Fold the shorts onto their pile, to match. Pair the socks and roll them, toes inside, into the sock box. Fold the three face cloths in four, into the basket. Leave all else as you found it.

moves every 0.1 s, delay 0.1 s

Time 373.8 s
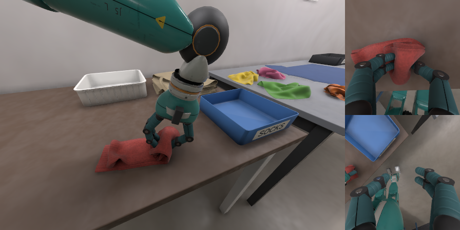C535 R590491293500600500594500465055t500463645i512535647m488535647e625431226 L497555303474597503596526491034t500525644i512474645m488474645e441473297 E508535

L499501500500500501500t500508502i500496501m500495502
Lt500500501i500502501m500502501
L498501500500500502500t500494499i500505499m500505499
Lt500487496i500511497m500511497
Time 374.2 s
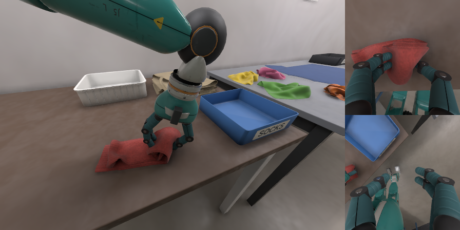C535 R590492293500600500594500465055t500463645i512535647m488535647e625431226 L496555303473596503596527491040t500529645i512472647m488471647e441473297 E508535

L498502500500500502500t500478493i500517495m500517495
L498501500t500478492i500517495m500518495
L498500500500500501500t500484494i500514496m500515496
L498500501500500502500t500488496i500511497m500512497
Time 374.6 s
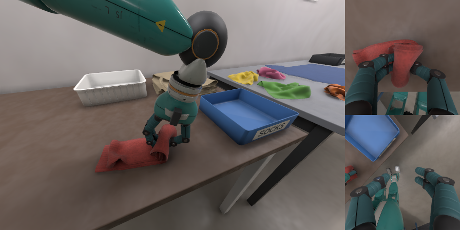C535 R590491293500600500594500465055t500463645i512535647m488535647e625431226 L495556303471596503595529491009t500511640i512484643m488485643e442474297 E508535

Lt500490497i500510498m500510498
L499501500500500501500t500491497i500509498m500508498
Lt500493498i500508498m500507498
Lt500495499i500506499m500505499
Lt500498501i500503500m500502500
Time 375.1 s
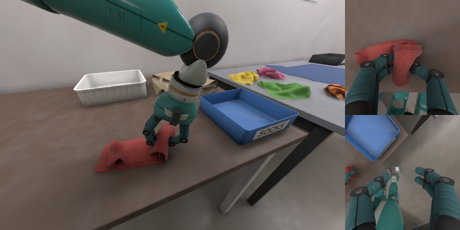C535 R590491293500600500594500465055t500463645i512535647m488535647e625431226 L495556303469595503595531491011t500513643i512484645m488485645e443474297 E508535

Lt500500501i500502500m500501500
Lt500501501i500501500m500501500
Lt500501501i500501501m500500501
Lt500501501i500500501
Lt500501501m500500501
hold
L499499500500498495500
L498498500500496489500t500501500i500500501
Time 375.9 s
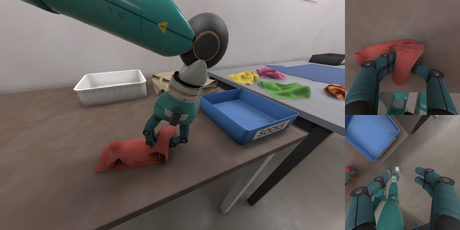C535 R590492293500600500594500465055t500463645i512535647m488535647e625431226 L495555303472596502596528492016t500516645i512484646m488483647e441473297 E508535

L496497500500496486500t500502500m500500499
L496497499500496485500t500501500i500501500m500501500
L497497499499495484500t500499500
L497497499499495484500t500498500i500502499m500502500
